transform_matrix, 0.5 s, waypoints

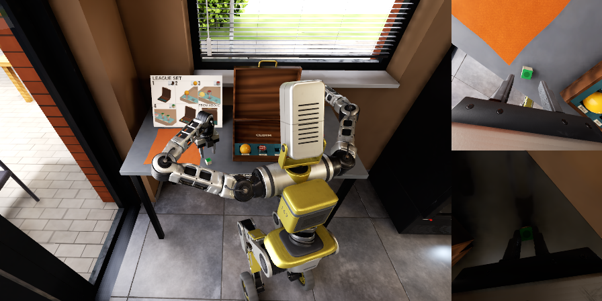R 607 -373 28, 23 21 -95, 67 -74 0, 24. L 356 284 72, 0 0 -100, 18 -98 0, 51. Base. Camera -440 428 860, 69 -21 -69, -29 -96 -1
right matrix: 0.703 0.673 0.232 0.607 0.638 -0.740 0.213 -0.373 0.315 -0.002 -0.949 0.028; gripper: 0.024
left matrix: 0.984 0.180 0.001 0.356 0.180 -0.984 -0.003 0.284 0.000 0.003 -1.000 0.072; gripper: 0.051
base: 0.000 0.000 0.000

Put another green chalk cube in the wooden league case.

right matrix: 0.703 0.673 0.233 0.607 0.638 -0.740 0.214 -0.373 0.316 -0.002 -0.949 0.028; gripper: 0.014
left matrix: 0.982 0.188 0.001 0.356 0.188 -0.982 -0.003 0.284 0.000 0.003 -1.000 0.026
